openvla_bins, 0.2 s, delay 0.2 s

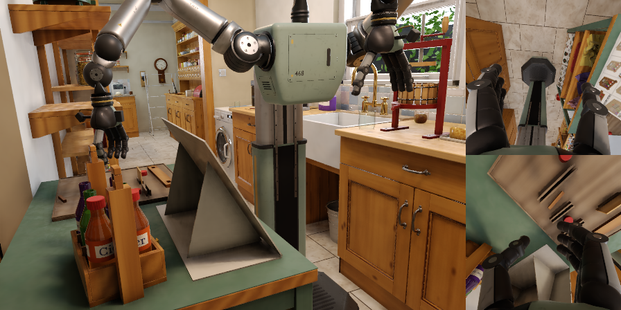R -359 2 1010, 6 97 25, 22 -26 94, 46, tips 0 -32 145, 23 31 147, 0 31 147, -23 30 147. L 374 -172 871, 5 97 23, -93 13 -35, 126, tips 0 76 145, 23 -74 147, 0 -74 147, -23 -74 147. Base. Camera 1227, -5 -97 -23

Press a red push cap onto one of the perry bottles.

101 141 152 126 103 122 93 128 128 128 128 128 128 128 128 128 128 128 128 128 128 128 128 128 128 255 128 128 128 128 128 128 128 128 128 128 128 128 128 128 128
